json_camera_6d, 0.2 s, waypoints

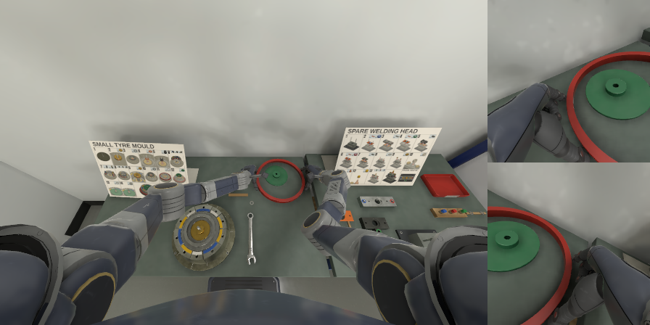R 323 88 921, -24 54 80, 1 -83 56, 72, tips 15 -13 123, 15 106 124, 6 43 75, -10 40 66, -21 39 60. L 67 87 923, 34 53 78, 0 83 -56, 70, tips 15 12 123, 15 -103 125, 6 -43 75, -10 -40 66, -21 -39 60. Base. Head 0 56. Camera 830, 0 -56 -83
{"right": {"position": [0.323, 0.088, 0.921], "rotation": [-0.970, -0.141, -0.199, 0.005, -0.829, 0.560], "gripper": 0.072, "thumb": [0.015, -0.013, 0.123], "index": [0.015, 0.106, 0.124], "middle": [0.006, 0.043, 0.075], "ring": [-0.010, 0.040, 0.066], "little": [-0.021, 0.039, 0.060]}, "left": {"position": [0.067, 0.087, 0.923], "rotation": [0.940, -0.188, -0.286, -0.005, 0.828, -0.560], "gripper": 0.070, "thumb": [0.015, 0.012, 0.123], "index": [0.015, -0.103, 0.125], "middle": [0.006, -0.043, 0.075], "ring": [-0.010, -0.040, 0.066], "little": [-0.021, -0.039, 0.060]}, "base": [0.000, 0.000, 0.000], "head": [0.002, 0.972]}

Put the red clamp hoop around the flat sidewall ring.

{"right": {"position": [0.322, 0.090, 0.923], "rotation": [-0.970, -0.141, -0.197, 0.007, -0.829, 0.559], "gripper": 0.072, "thumb": [0.015, -0.013, 0.122], "index": [0.015, 0.106, 0.124], "middle": [0.006, 0.044, 0.075], "ring": [-0.010, 0.040, 0.067], "little": [-0.021, 0.039, 0.060]}, "left": {"position": [0.067, 0.089, 0.926], "rotation": [0.940, -0.188, -0.285, -0.003, 0.829, -0.559], "gripper": 0.070, "thumb": [0.015, 0.012, 0.123], "index": [0.015, -0.105, 0.123], "middle": [0.006, -0.043, 0.075], "ring": [-0.010, -0.040, 0.066], "little": [-0.022, -0.039, 0.059]}, "base": [0.000, 0.000, 0.000], "head": [0.001, 0.972]}
